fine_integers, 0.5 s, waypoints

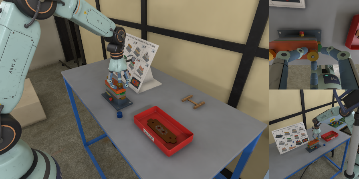R 459 215 126, 0 -1 -100, -38 -93 1, 39, tips 0 -27 147, 23 14 147, -24 13 146. Base. Camera 201 -495 568, 36 76 -53, 89 -45 -4
45897,21517,12631,30717,-6041,63,3865,0,-2738,14688,2340,1391,14657,-2388,1335,14611,0,0,0

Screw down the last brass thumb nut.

45936,21551,12715,28808,12322,-90,3838,0,-2726,14643,2270,1386,14594,-2322,1259,14600,7,-9,0
